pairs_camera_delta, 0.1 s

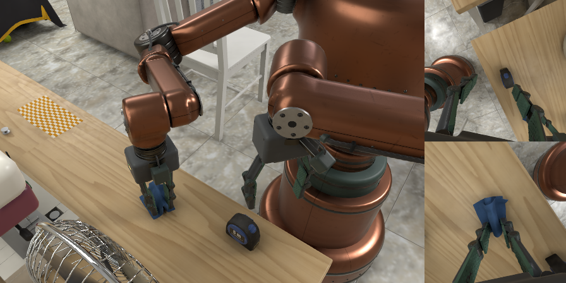R -119 142 839, 1 71 70, 88 -34 33, 27. L 118 97 680, 0 71 70, -97 18 -17, 85. Camera 1466, -1 -71 -71

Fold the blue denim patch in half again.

R: position x=+1 y=+0 z=-1 grip=+7 | L: position x=+0 y=+0 z=+0
